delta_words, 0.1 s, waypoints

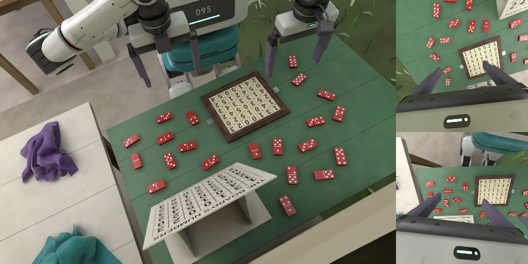R -134 545 473, 0 100 0, 96 0 27, 128. L 196 580 504, 0 100 0, -96 0 -27, 128. Base. Camera 1574, -10 88 47, 99 12 0

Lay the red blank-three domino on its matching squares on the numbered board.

R right 0 close 40 L down 2 close 40 B500500500
